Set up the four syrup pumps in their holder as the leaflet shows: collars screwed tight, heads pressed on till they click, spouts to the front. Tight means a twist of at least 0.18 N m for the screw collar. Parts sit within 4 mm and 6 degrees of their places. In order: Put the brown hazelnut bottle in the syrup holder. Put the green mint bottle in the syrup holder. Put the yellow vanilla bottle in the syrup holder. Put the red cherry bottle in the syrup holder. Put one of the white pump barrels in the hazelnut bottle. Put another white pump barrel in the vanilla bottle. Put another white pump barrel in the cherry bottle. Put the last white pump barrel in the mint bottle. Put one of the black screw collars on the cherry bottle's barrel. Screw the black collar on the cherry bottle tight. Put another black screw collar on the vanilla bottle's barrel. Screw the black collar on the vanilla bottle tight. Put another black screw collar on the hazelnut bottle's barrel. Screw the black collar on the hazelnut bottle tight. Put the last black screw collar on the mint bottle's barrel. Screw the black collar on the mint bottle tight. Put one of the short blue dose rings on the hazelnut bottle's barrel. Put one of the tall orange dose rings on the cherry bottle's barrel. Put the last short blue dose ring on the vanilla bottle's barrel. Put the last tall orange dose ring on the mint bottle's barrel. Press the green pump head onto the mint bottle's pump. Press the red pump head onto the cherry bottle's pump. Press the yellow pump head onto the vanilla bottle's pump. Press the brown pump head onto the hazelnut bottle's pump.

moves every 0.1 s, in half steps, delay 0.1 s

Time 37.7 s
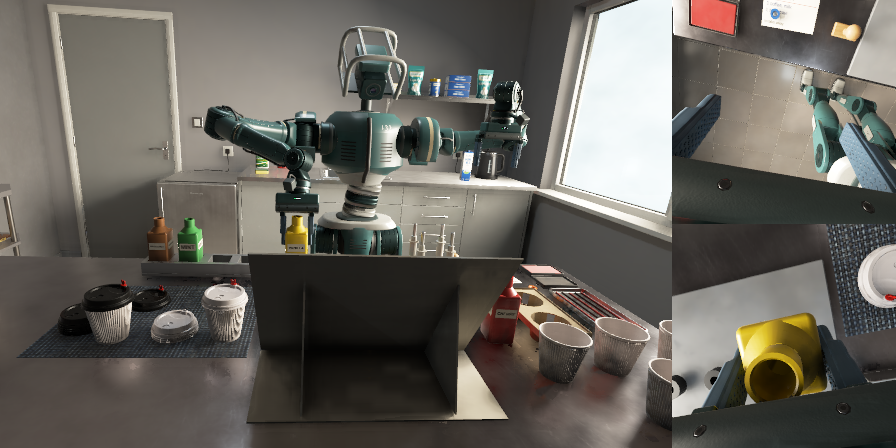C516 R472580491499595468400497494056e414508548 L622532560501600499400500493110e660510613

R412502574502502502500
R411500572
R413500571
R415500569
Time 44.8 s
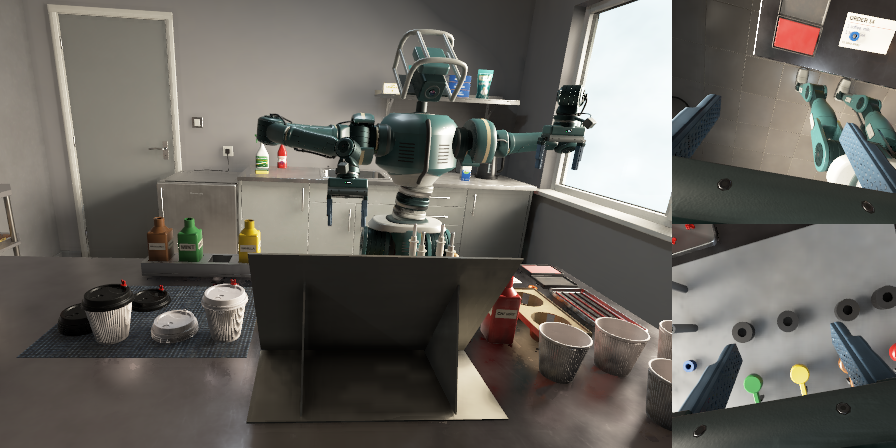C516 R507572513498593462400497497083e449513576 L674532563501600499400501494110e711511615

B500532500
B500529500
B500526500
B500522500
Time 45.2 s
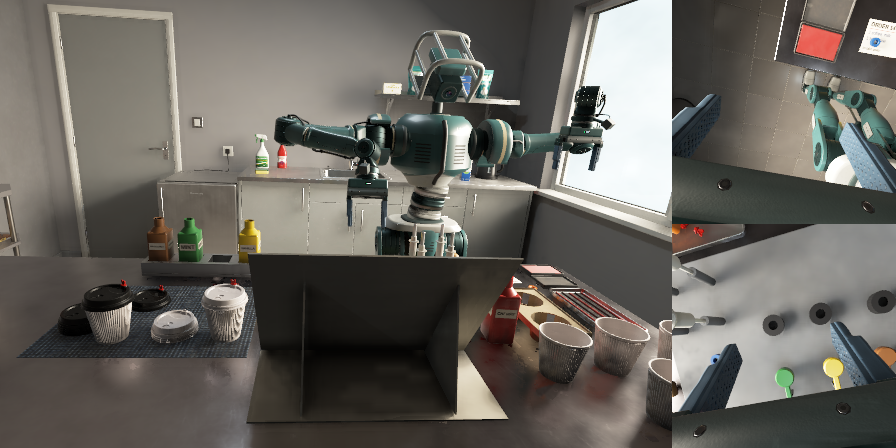C516 R520572514498593462400497497083e462513577 L688532563501600499400501494110e725511616

B500518500
B500514500
B501510500
B500506500
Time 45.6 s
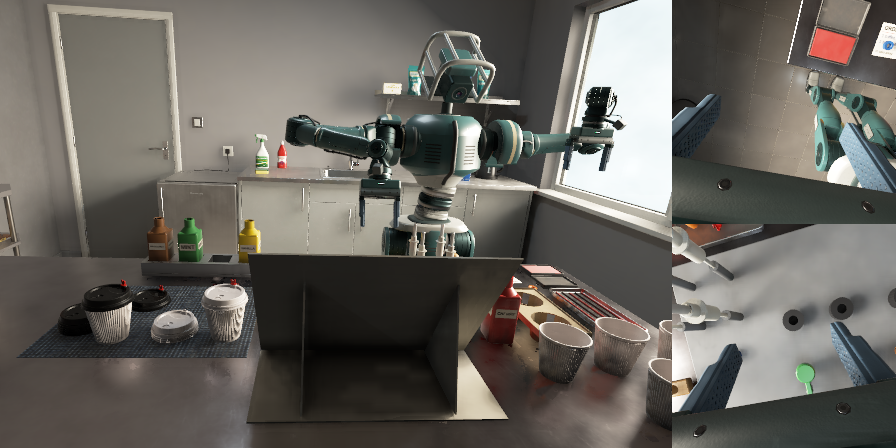C516 R528572514498593462400497497083e470513577 L695532564501600499400501494110e733511617

hold
R498500500
hold
hold
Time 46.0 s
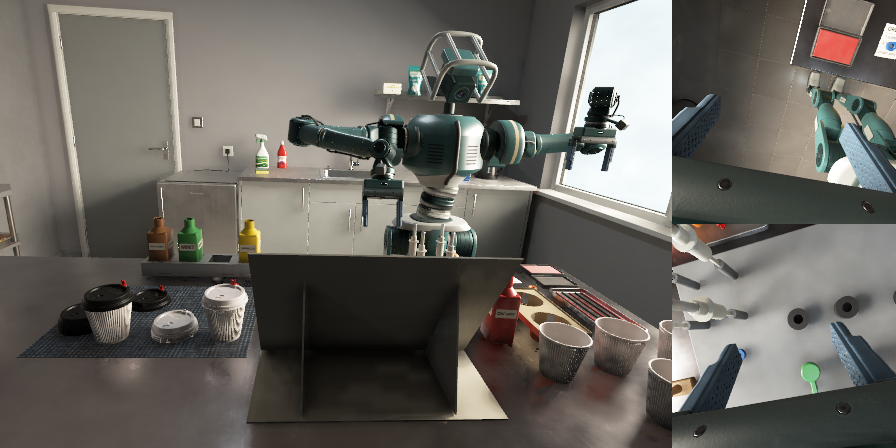C516 R530572514498593462400497497083e471513577 L697532564501600499400501494110e734511617

hold
hold
hold
R505482495
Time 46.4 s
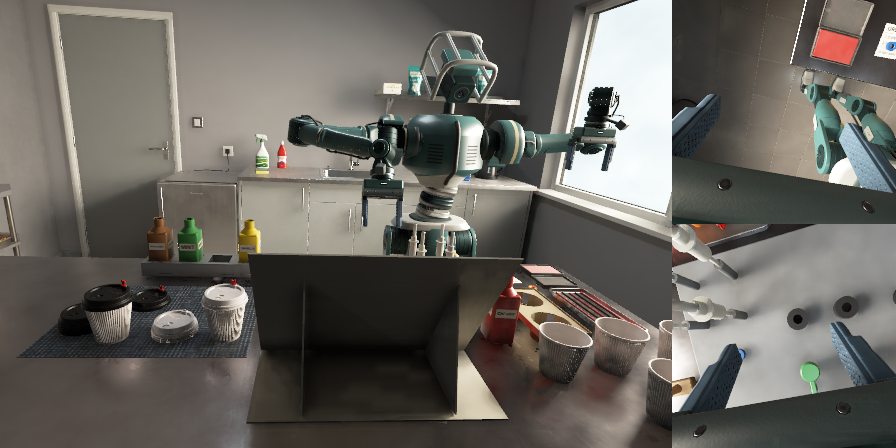C516 R530572514498593462400497497083e471513577 L697532564501600499400501494110e734511617

R510462488498500500500
R519440479496502501500
R528426470496502501500
R543428459496502501500
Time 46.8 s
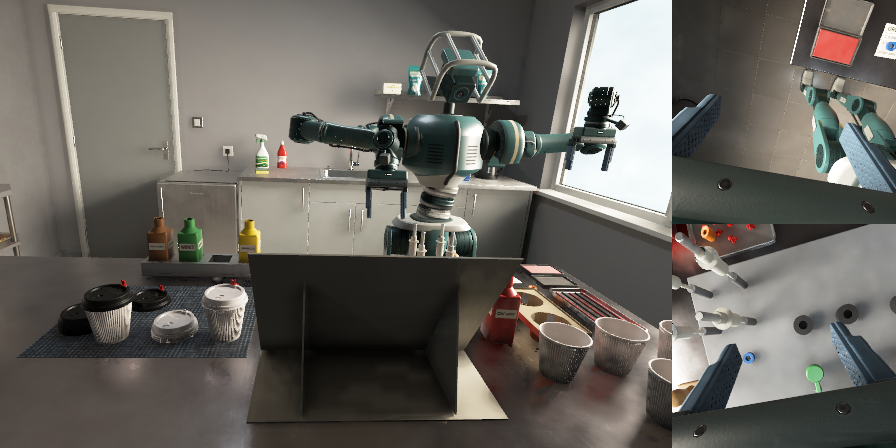C516 R532563511498592461400496498083e473511575 L697532564501600499400501494110e734511617

R555440447494502499500
R567464436494502499500e556462427
R576482426494502501500
R581494421494502501500
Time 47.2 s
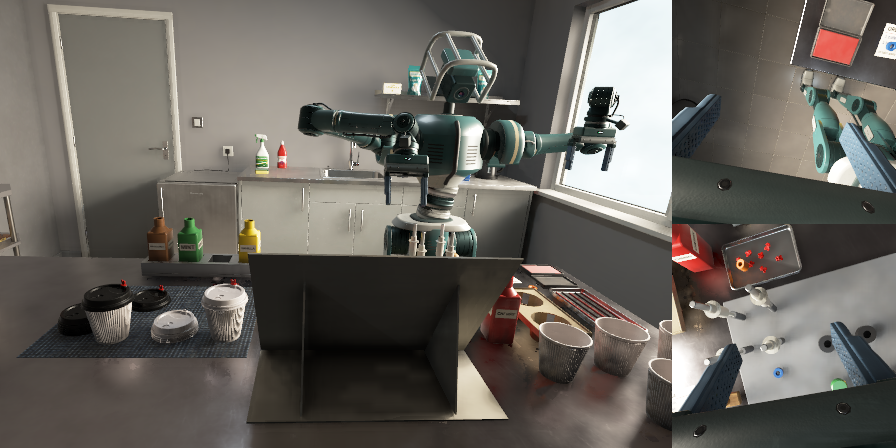C516 R545552500497590457400497499083e481504563 L697532564501600499400501494110e734511617

R585500421494502499500
R585500421492502499500
R585500419
R585500419492500499500e593492446
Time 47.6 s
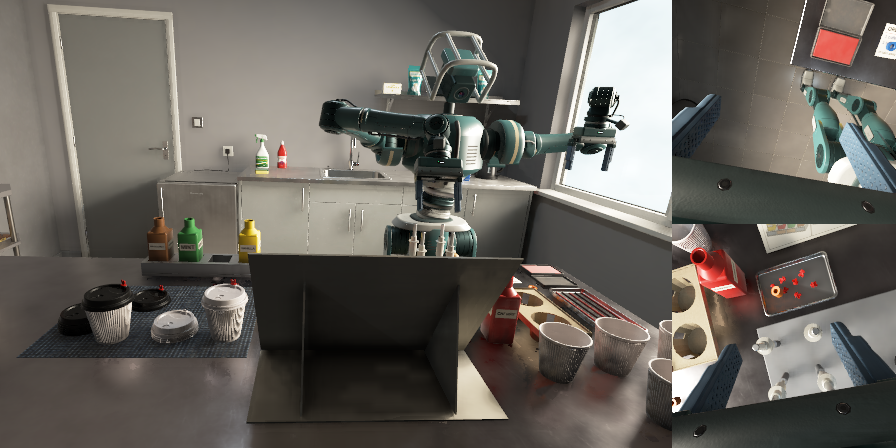C516 R562552484496589454400496501083e498500546 L697532564501600499400501494110e734511617

R583502419492502499500e596500452
R578508424492502499500e593510458
R570522429494502499500
R560544441492502501500
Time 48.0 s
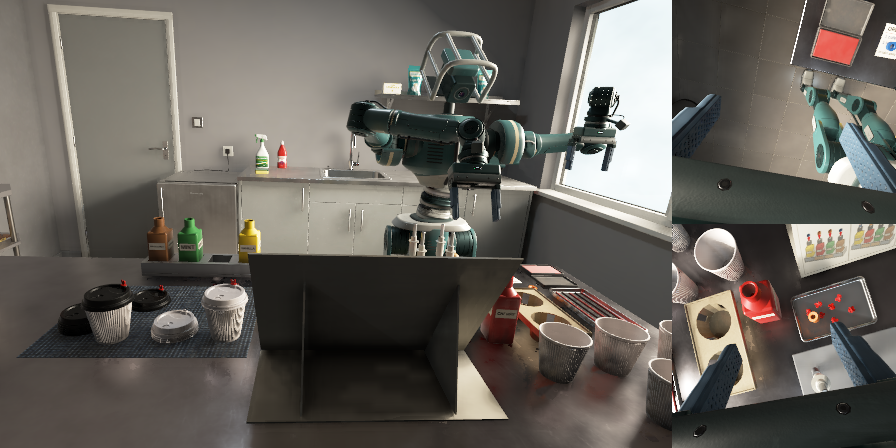C516 R579553468496587450400497503083e518500536 L697532564501600499400501494110e734511617

R548568453492502501500
R535586465
R526590472494500499500
R517576479494500499500
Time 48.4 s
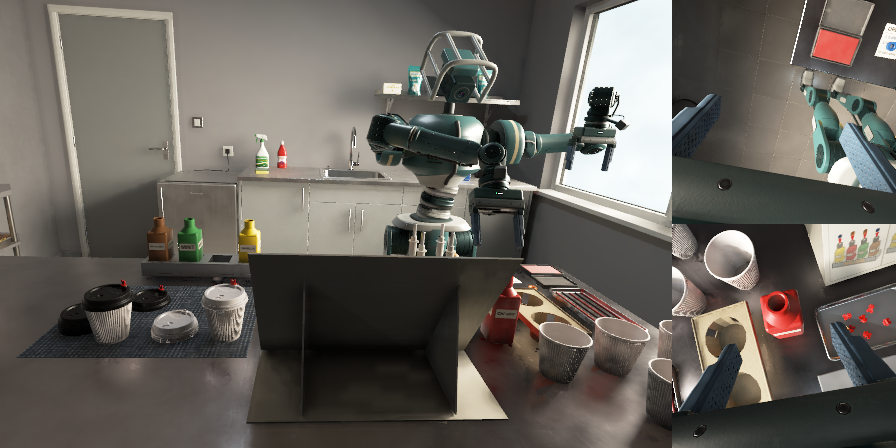C516 R589567458495585447400497504083e533508531 L697532564501600499400501494110e734511617

R510556484
R505530491498500500500
hold
hold
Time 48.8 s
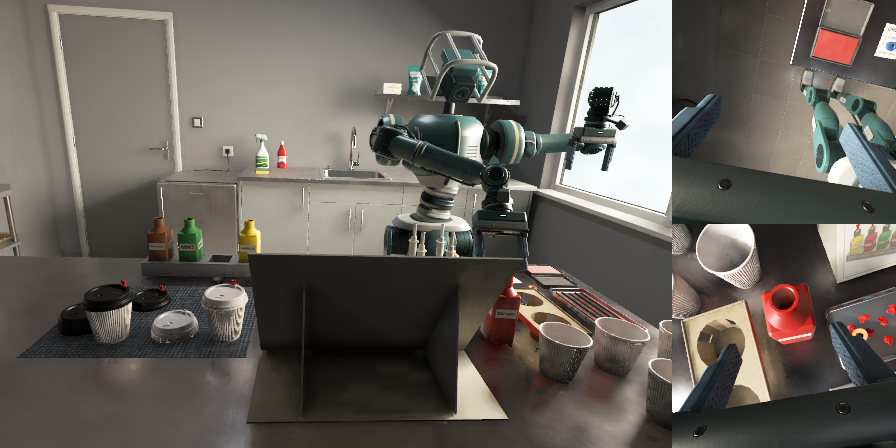C516 R591577456495584445400497504083e538516530 L697532564501600499400501494110e734511617

hold
R495508495
R494520489
R491536481
R492546473498502500500
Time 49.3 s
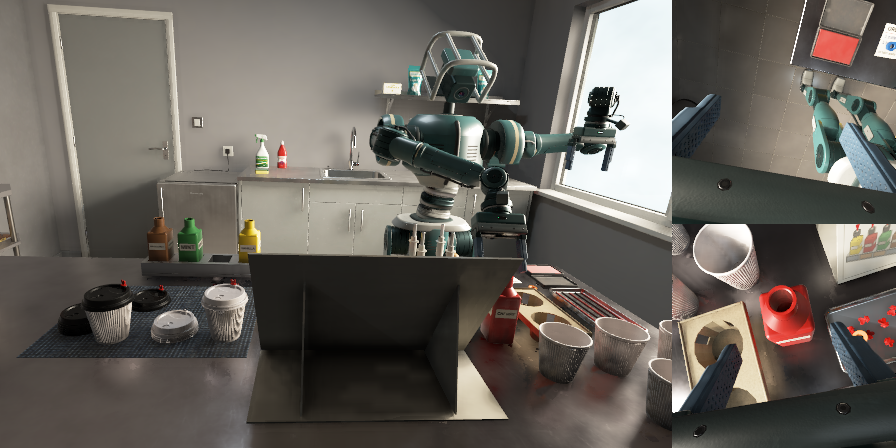C516 R590578455495583445400497504083e538517530 L697532564501600499400501494110e734511617

R491552467
R495552464500500500500
R497548468
R500540474
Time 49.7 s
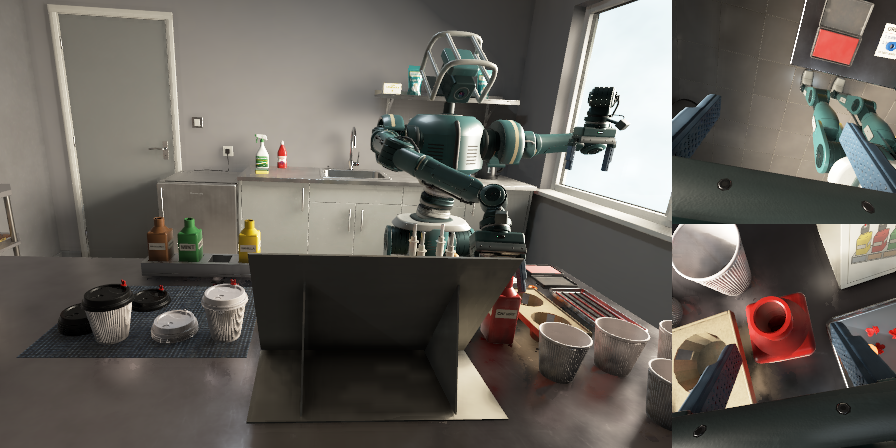C516 R589589448494583445400497505083e543524530 L697532564501600499400501494110e734511617

R499528480
R500516488
hold
R500502498
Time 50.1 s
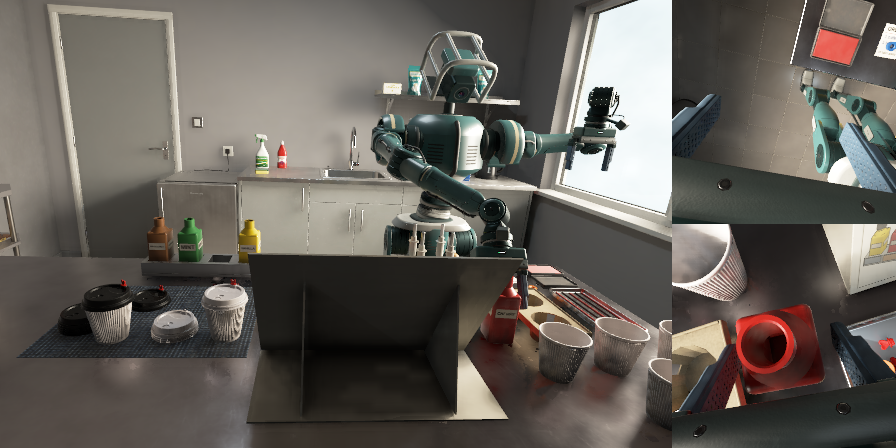C516 R589595444495583445400497505083e549530531 L697532564501600499400501494110e734511617

hold
R500500500500500500460
R500500500500500500460
R500500500500500500460
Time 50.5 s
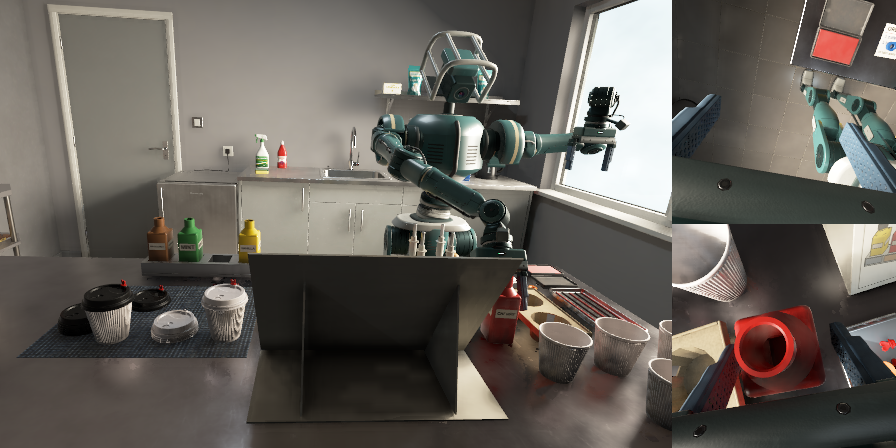C516 R589595444495583445400497505081e550530531 L697532564501600499400501494110e734511617

R500500500500500500460
R500500500500500500460
R500500500500500500490
R500498500500500500490
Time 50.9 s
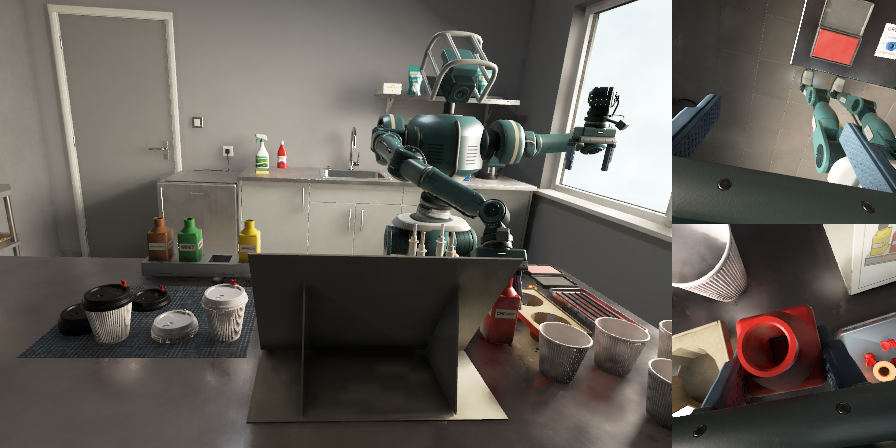C516 R589595444495583445400497505056e550530531 L697532564501600499400501494110e734511617

R500490500500500500490
R500480500
R500462500
R500450500
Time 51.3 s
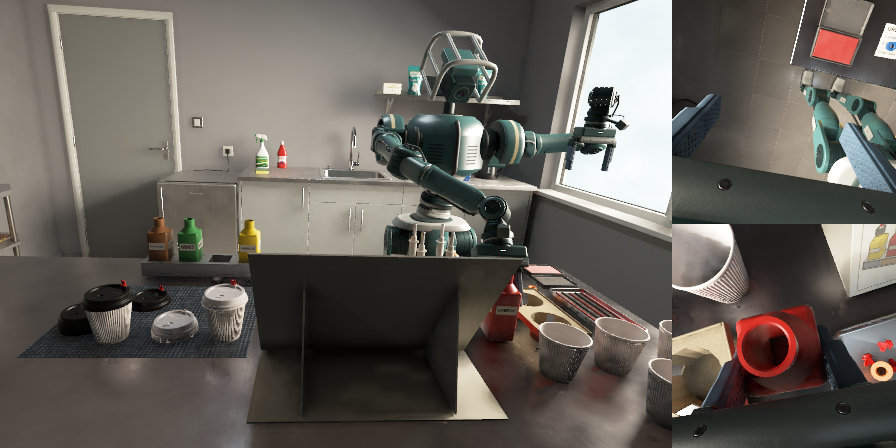C516 R589592444495583445400497505056e549529531 L697532564501600499400501494110e734511617

R500448498
R500460502
R500476500
hold
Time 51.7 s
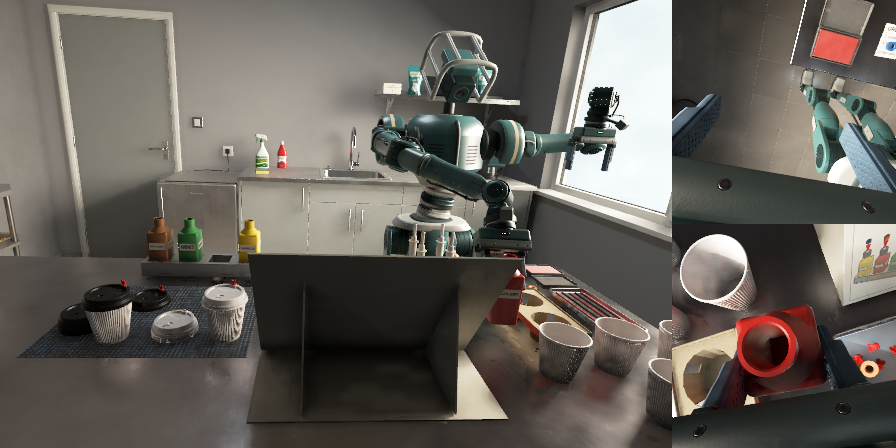C516 R589583444495583445400497505056e546523530 L697532564501600499400501494110e734511617

hold
R500500500
R496498503
R485488506
R471474512
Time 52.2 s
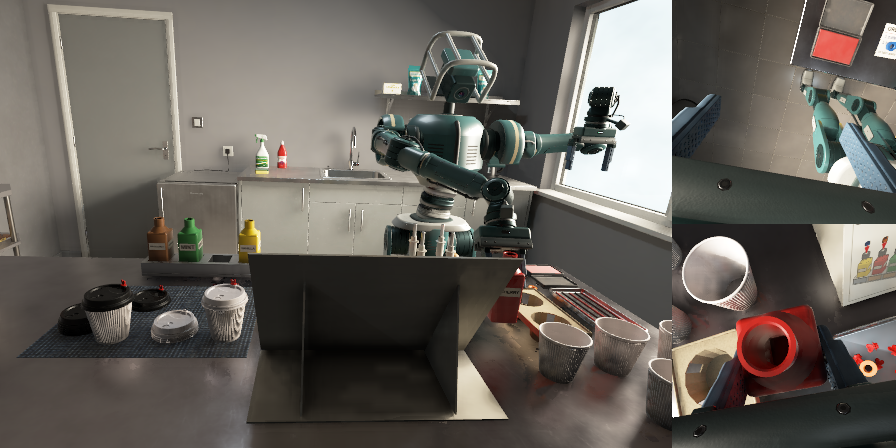C516 R589583444495583445400497505056e546523530 L697532564501600499400501494110e734511617

R453458521e434460502
R435446528
R422436534
R416432536500498500500
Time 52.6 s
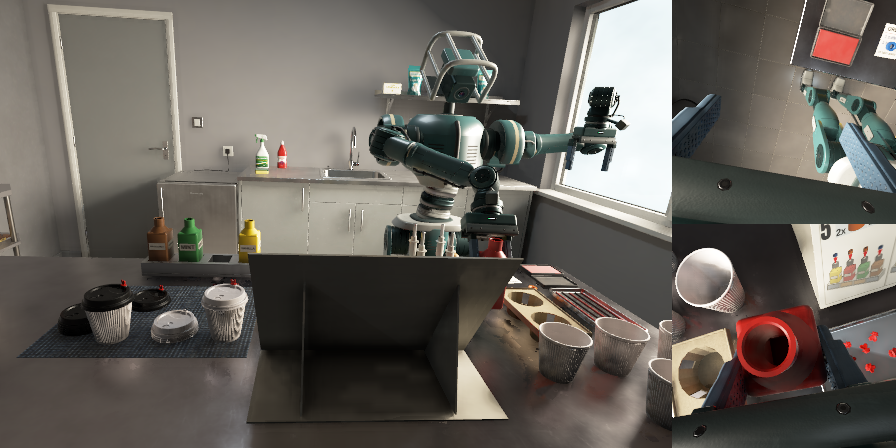C516 R580575448494583444400497505056e533515530 L697532564501600499400501494110e734511617

R414430537
R416430535
R416430535502498500500
R414430537
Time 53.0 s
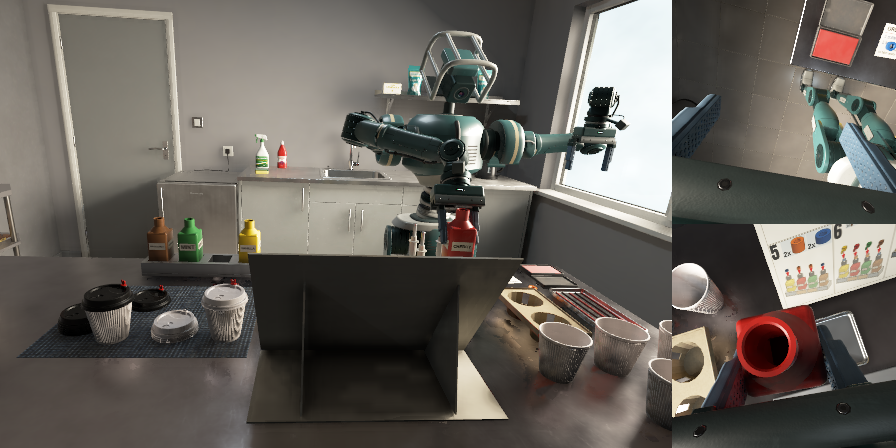C516 R562560455495583444400497504056e513507537 L697532564501600499400500494110e734511617

R415430539e425468553
R413430539
R410440537
R407454538500498500500
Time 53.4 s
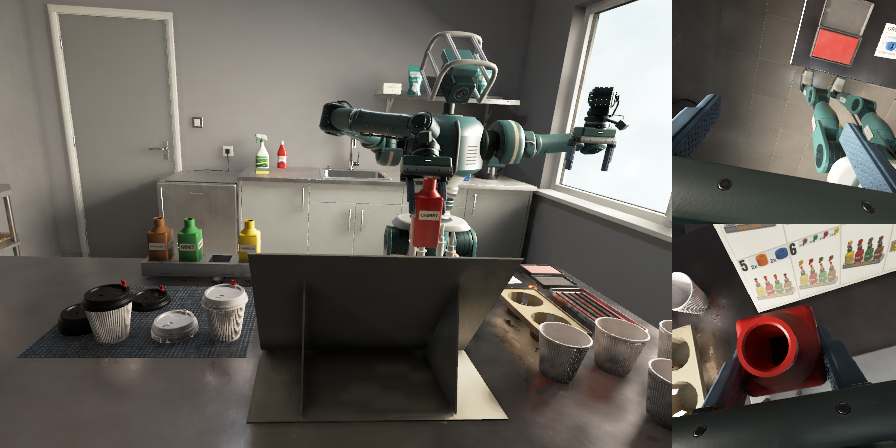C516 R545546463496583444400497503056e497501547 L697532564501600499400501494110e734511617

R401470541
R397484545
R395494546
R395498546
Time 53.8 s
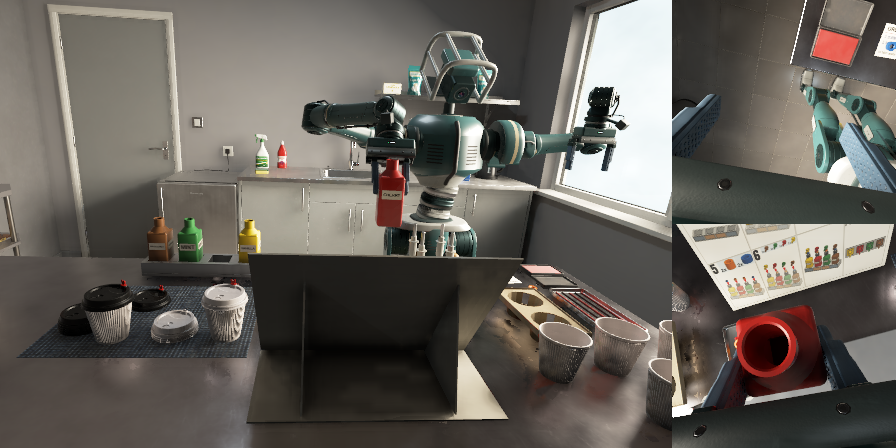C516 R524539471496583444400497502056e483503561 L697532564501600499400501494110e734511617

R396498548500498500500e449522582
R396500550
R396500550
R396500548
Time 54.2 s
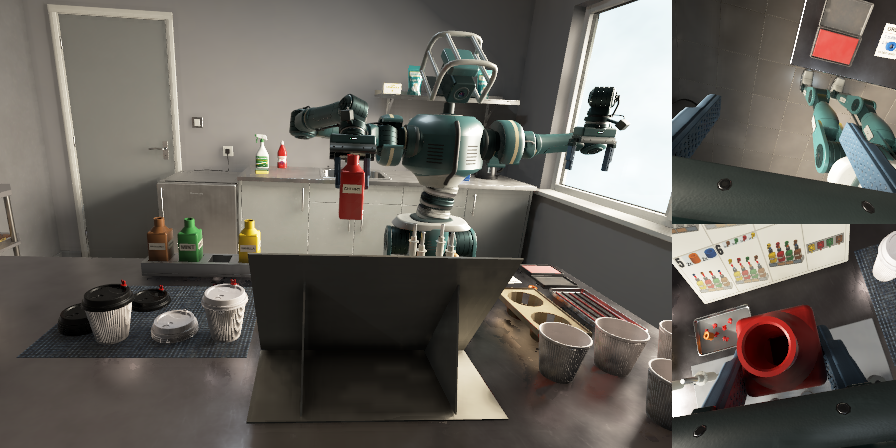C516 R502539481497583444400497501056e472508577 L697532564501600499400501494110e734511617

R395498546502498500500
R395500544
R393500544
R394500546500500502500
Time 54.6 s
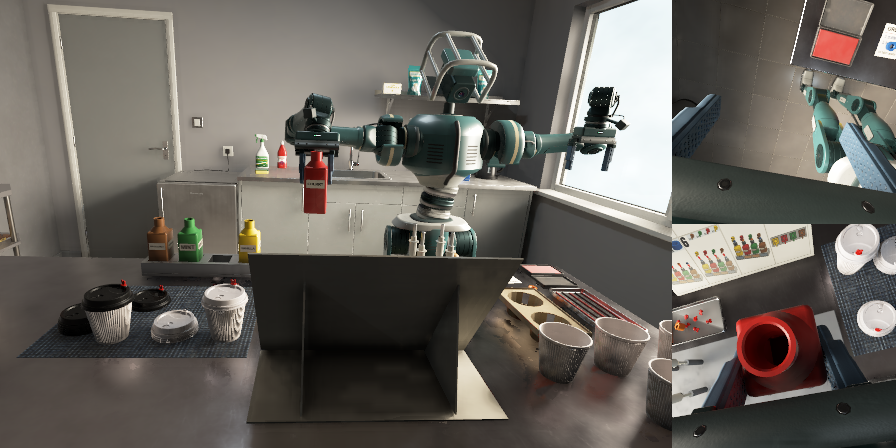C516 R481539491498583444400498500056e467514592 L697532564501600499400501494110e734511617

R394500546
R395500546500498500500
R395502546
R393500544
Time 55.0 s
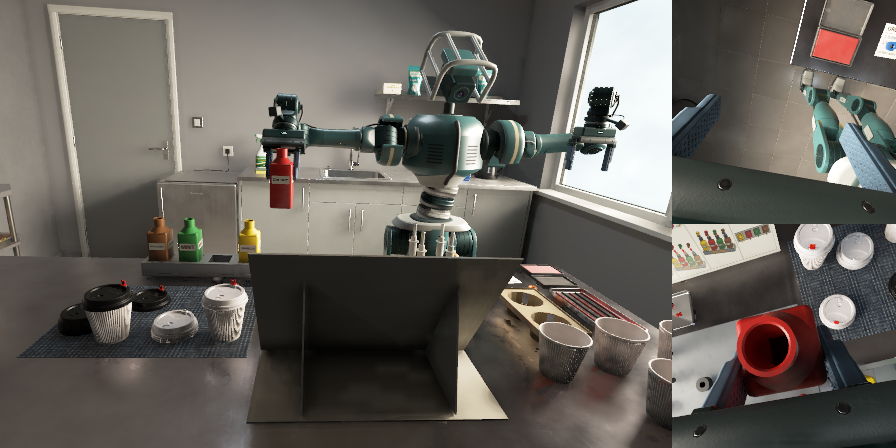C516 R459539500498583444400497499056e465519602 L697532564501600499400501494110e734511617

R393500544
R394500546e501508508
R392500546498498502500e502506500
R395502546e501500492
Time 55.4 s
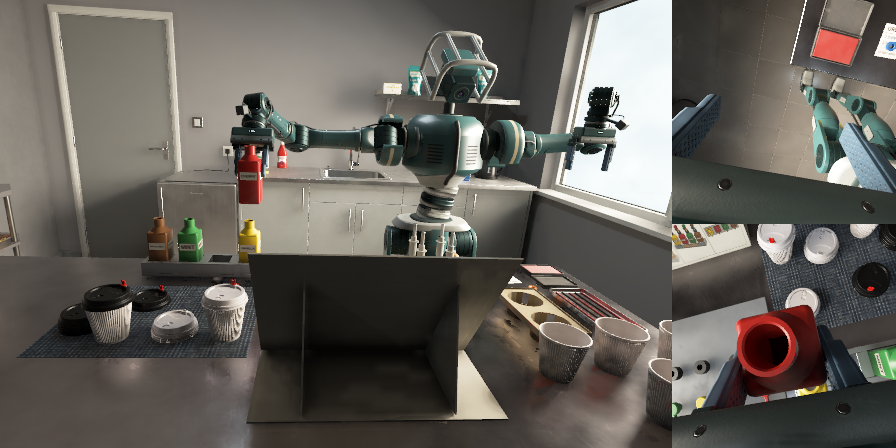C516 R436539509499583444400498498056e465521606 L697532564501600499400501494110e734511617

R409516540
R426534533
R451562521
R473584510500500500500
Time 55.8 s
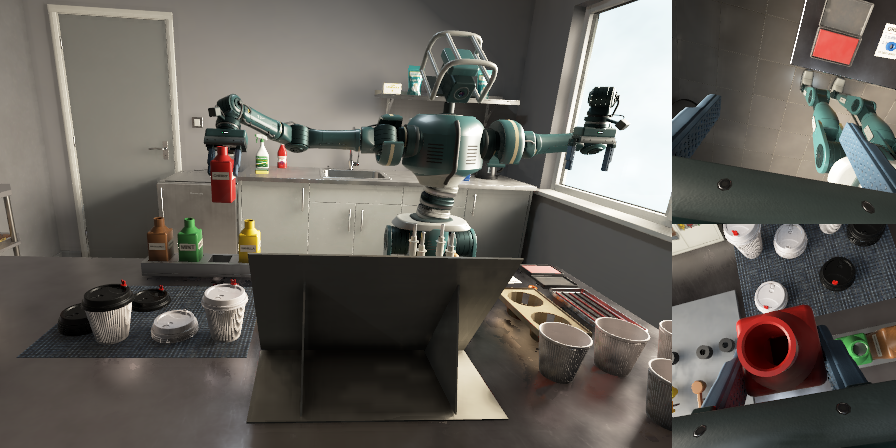C516 R419541517499583444400497497056e465520605 L697532564501600499400501493110e734511617

R489602506500498500500
R499608504
R500608502
R500600500e502510498
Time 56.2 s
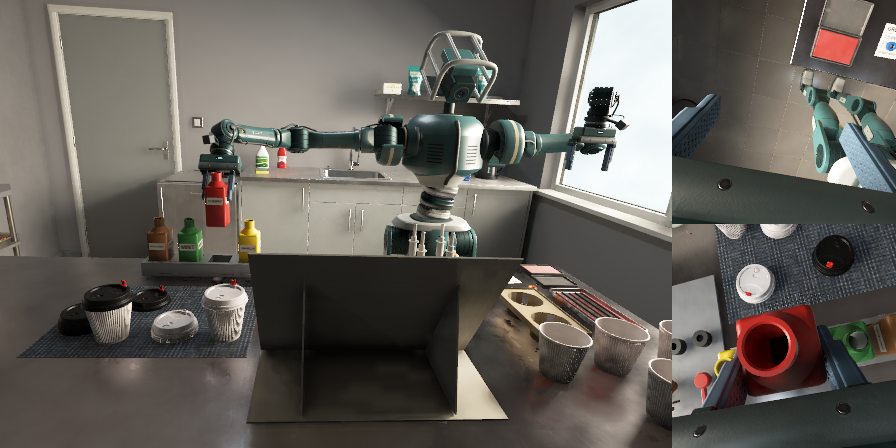C516 R414562519500583444400497496056e465522607 L697532564501600499400501494110e734511617

R498578500
R500554500
R500528502
hold
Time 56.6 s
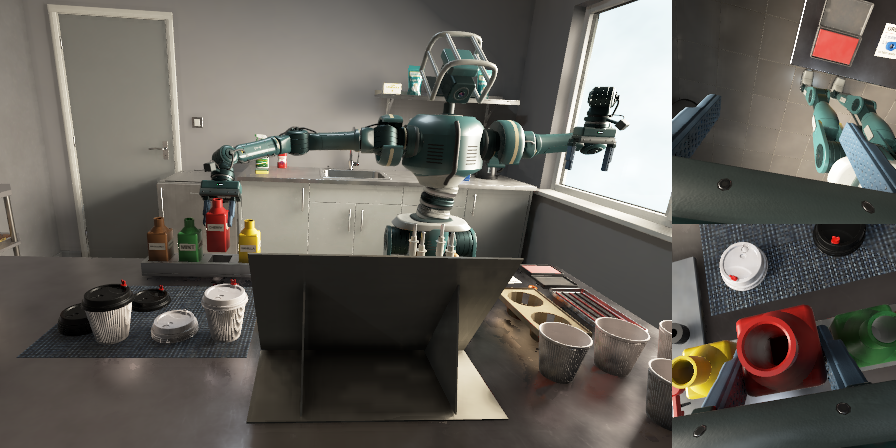C516 R413579519500583444400497496056e465523606 L697532564501600499400501494110e734511617

hold
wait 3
R502498498
hold
R502500498
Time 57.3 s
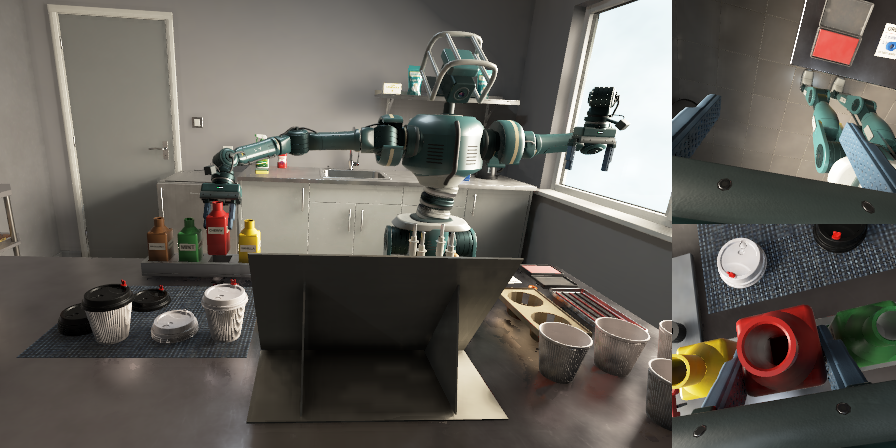C516 R413580520499583444400497496056e465523606 L697532564501600499400501494110e734511617

hold
hold
R502506500500498500500
R504514501
R504522501
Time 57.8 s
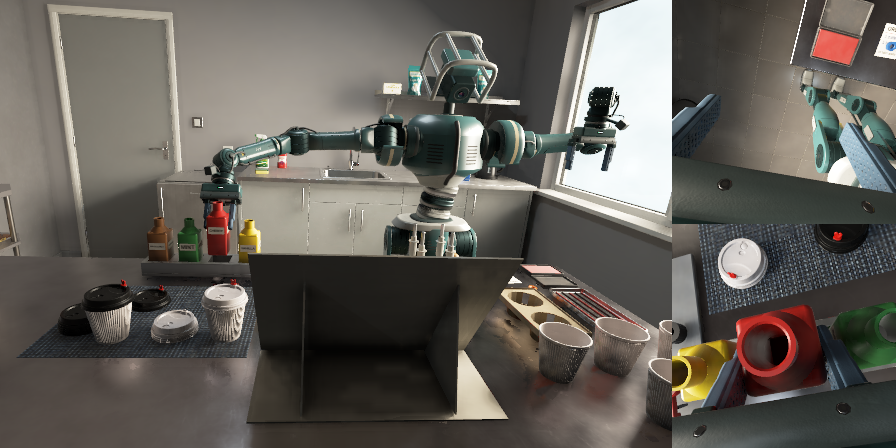C516 R414580519500583444400497496056e465523606 L697532564501600499400501494110e734511617

R502526502
R502528500
R500530500
R498532500
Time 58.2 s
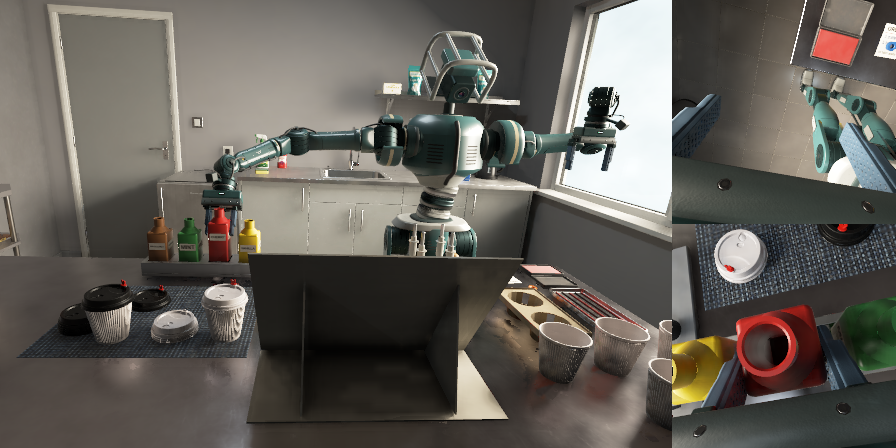C516 R414585519500583444400497495056e465523605 L697532564501600499400501494110e734511617

R500530500
R500524500
R500516500
R500508498
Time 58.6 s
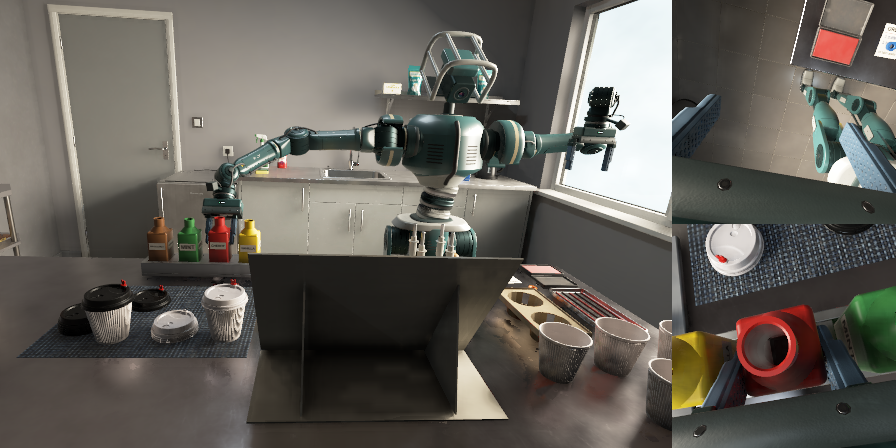C516 R414592519500583444400497496056e465522602 L697532564501600499400501494110e734511617

hold
hold
hold
R500500500500500500514
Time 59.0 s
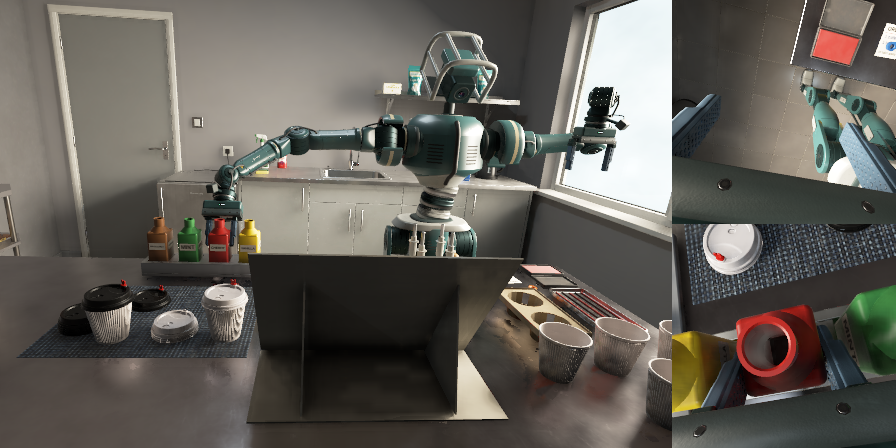C516 R414593519500583444400497496056e465522601 L697532564501600499400501494110e734511617

R500500500500500500510
R500500500
hold
R501496504
R499488510
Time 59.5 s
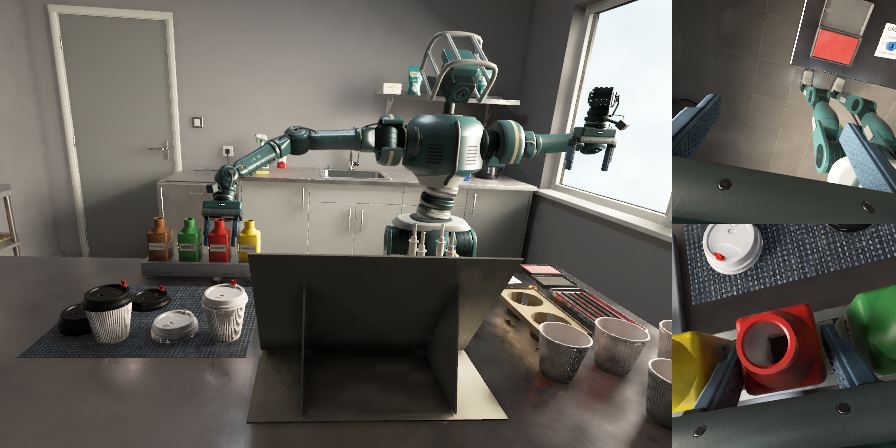C516 R414593519500583444400497496066e465522601 L697532564501600499400501494110e734511617

R499472520
R499452533
R502436542
R508426543502500500500
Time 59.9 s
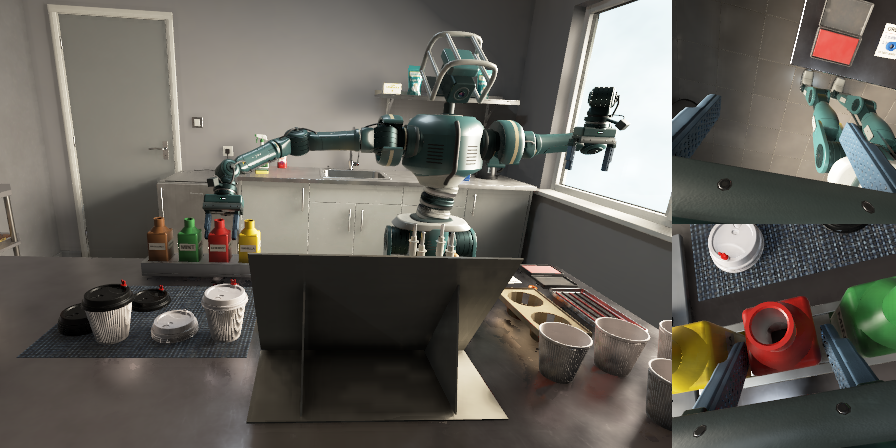C516 R414589522500583444400497496066e465524608 L697532564501600499400501494110e734511617

R523422533504500499478
R541424516506500499500
R562434497508500501500
R580446482510498501500
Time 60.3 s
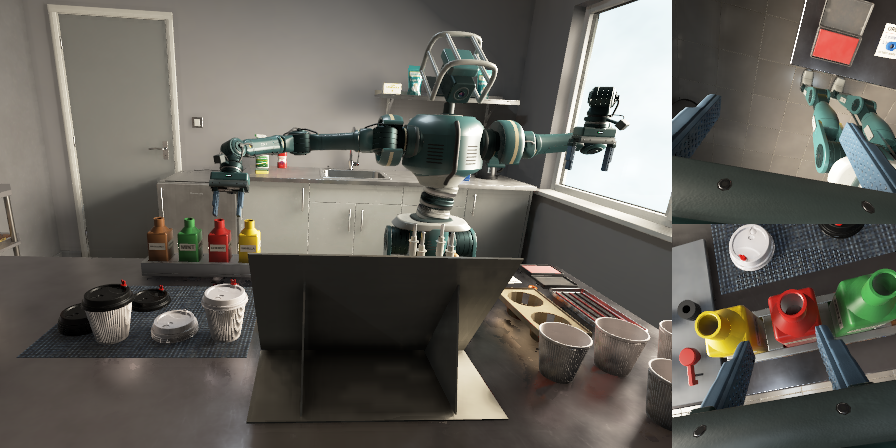C516 R419571530499584446400497496053e466525620 L697532564501600499400501494110e734511617

R595460472512498500500
R601476469514500498500
R604488467512500500500
R608496464512500500500e496496474
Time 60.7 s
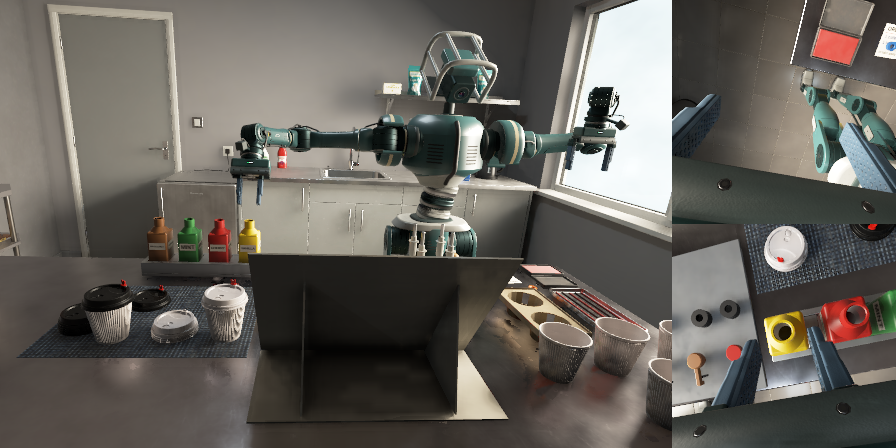C516 R434563526499588452400496495044e467522621 L697532564501600499400501494110e734510617

R610498464512498500500
R608498466512500498500
R609498468512500498500
R609496468512500500500
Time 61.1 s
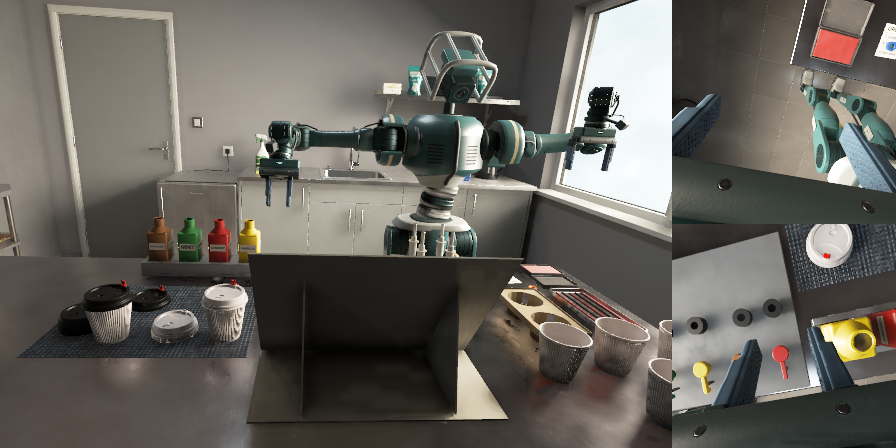C516 R459561518499592461400496495044e466520615 L697532564501600499400501494110e734511617

R608496466512500500500
R608498464512500500500
R608500464512498500500
R610500466512498500500
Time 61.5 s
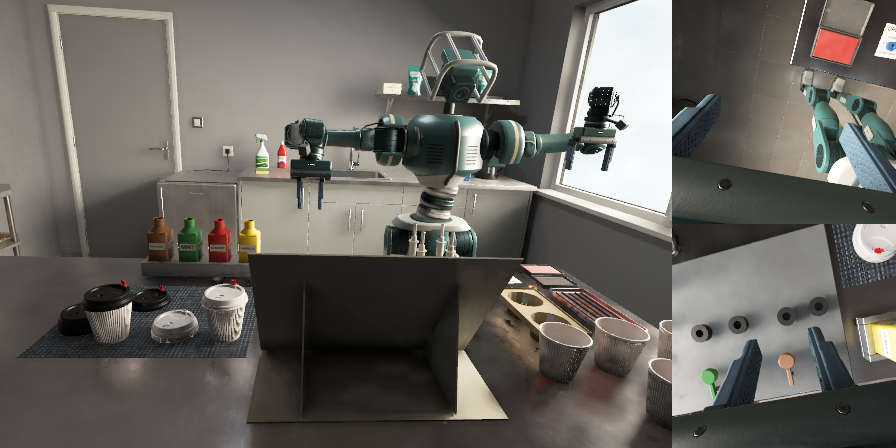C516 R482560511498595469400496495044e465518601 L697532564501600499400501494110e734511617

R609500468512500500500
R609500468512500500500e529484407
R607500468512500500500e536480404
R608496466512500500500
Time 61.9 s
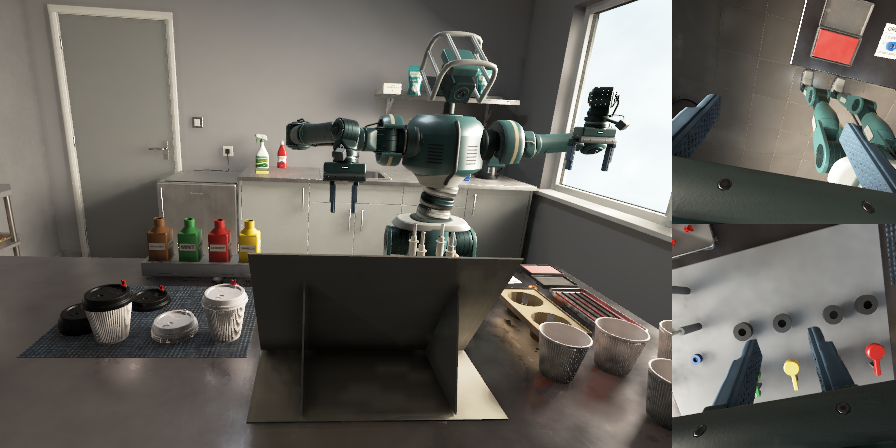C516 R505561505498597478400496494044e470516581 L697532564501600499400501494110e734511617

R610498468512500500500
R609500468512500500500
R609500468512500500500
R606500466510500501500
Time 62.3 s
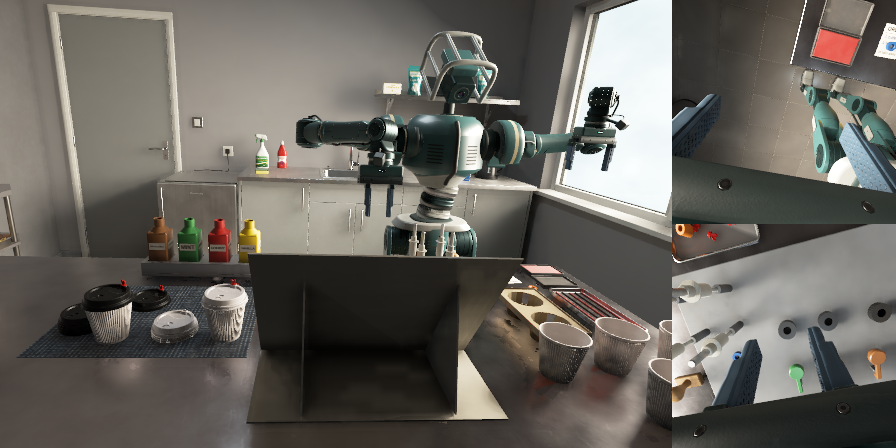C516 R527560498497599486400496494044e481513561 L697532564501600499400501494110e734510617

R608500466510500501500e582486423
R609498468512500500500
R607494468512500500500
R599494469510500499500
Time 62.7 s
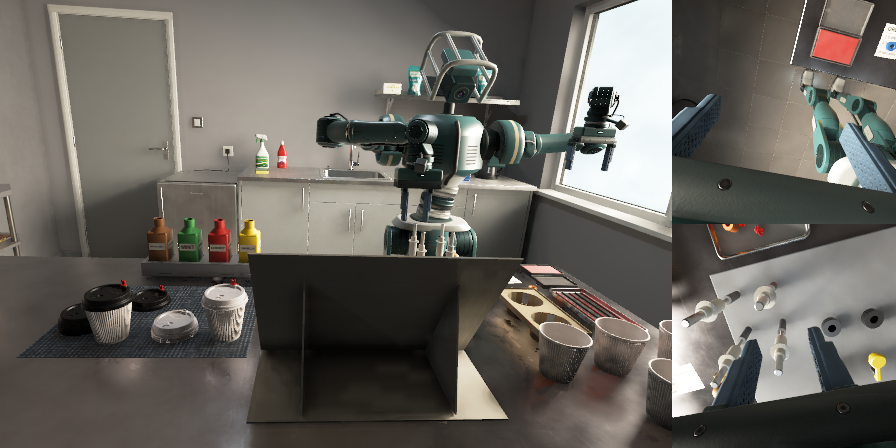C516 R547560492496600494400496494044e498511544 L697532564501600499400501494110e734510617

R583494472508498499500
R562496479506498499500
R537496489
R516498496
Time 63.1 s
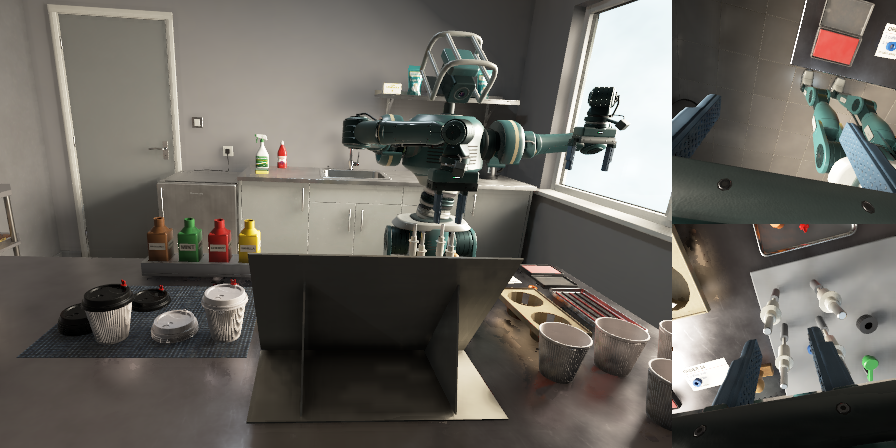C516 R567559485496600502400497493044e516510535 L697532564501600499400501494110e734511617

hold
hold
hold
hold
R500508500
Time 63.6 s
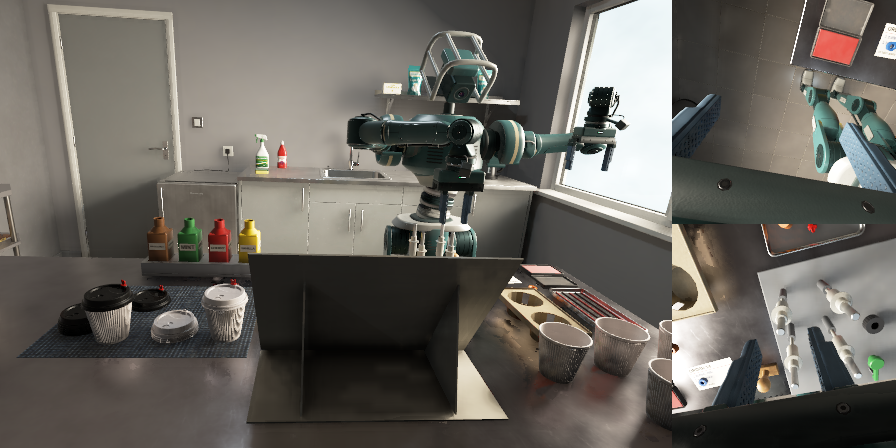C516 R569559484497600502400497493044e518510534 L697532564501600499400501494110e734511617

R502518500
R504532501
R506542501500502502500
R504550501
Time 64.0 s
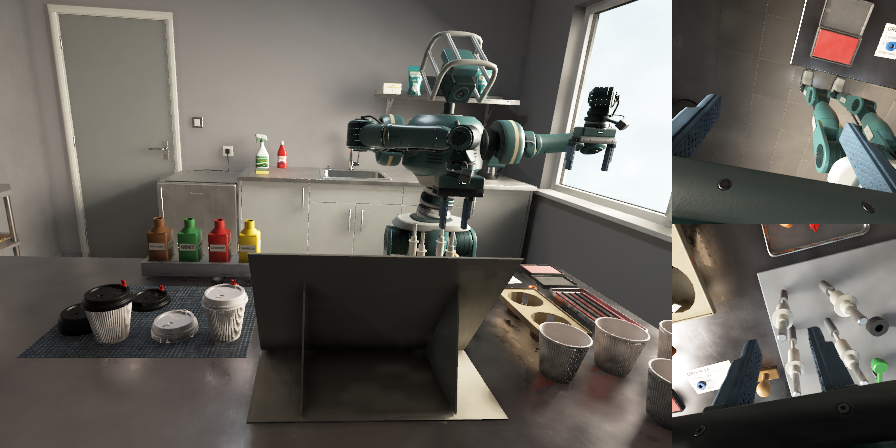C516 R570563485497600502400497493044e518512534 L697532564501600499400501494110e734511617

R502552500500500500500
R500546500
R500538500
R500526500
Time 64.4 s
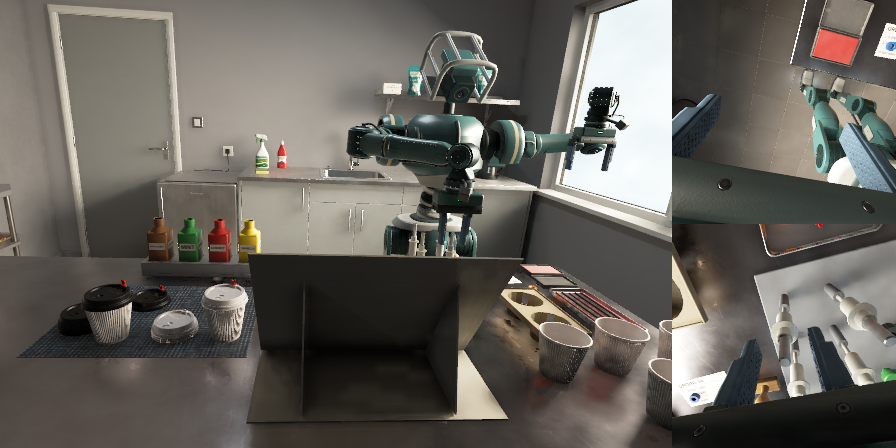C516 R570573485496600502400496493044e518516534 L697532564501600499400501494110e734511617

R500516500
hold
hold
R500500500500500500460
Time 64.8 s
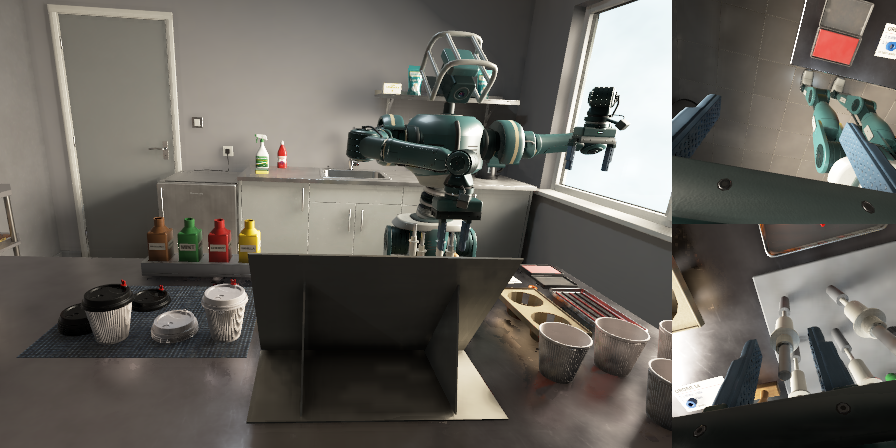C516 R570576485496600502400496493044e518518534 L697532564501600499400501494110e734511617

R500500500500500500460
R500500500500500500461
hold
hold
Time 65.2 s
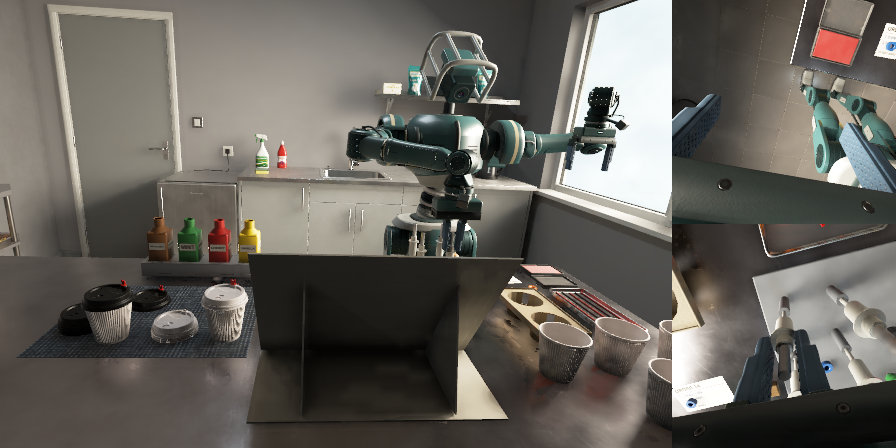C516 R570576485496600502400496493016e518518534 L697532564501600499400501494110e734511617

hold
hold
R500492500
R500482500
R500464500
